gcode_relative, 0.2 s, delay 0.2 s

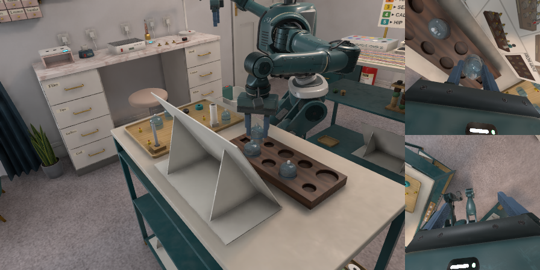R 389 -235 337, 0 0 -100, 0 -100 0, 110. L 172 665 137, 0 0 -100, 97 -23 0, 41. Base. Camera 185 1397 558, 18 -85 -50, -98 -16 -9

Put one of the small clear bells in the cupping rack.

T2 G91 G1 X-4.0 Y1.9 Z-21.5 A0.0 B0.0 C0.0 S29.7
